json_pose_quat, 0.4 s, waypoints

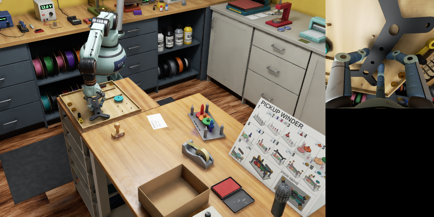R 287 -611 834, -2 5 -100, -67 -74 -2, 37, tips 0 -34 146, 17 14 144, -18 14 144. Base. Camera 1304 -1743 1824, -38 73 -56, 88 47 1
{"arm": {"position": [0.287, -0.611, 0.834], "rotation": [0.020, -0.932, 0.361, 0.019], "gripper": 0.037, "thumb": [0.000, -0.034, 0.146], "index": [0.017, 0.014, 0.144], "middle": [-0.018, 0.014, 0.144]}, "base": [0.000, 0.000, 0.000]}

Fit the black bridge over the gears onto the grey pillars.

{"arm": {"position": [0.287, -0.610, 0.839], "gripper": 0.020, "thumb": [0.000, -0.015, 0.140], "index": [0.007, 0.003, 0.138], "middle": [-0.008, 0.005, 0.139]}}
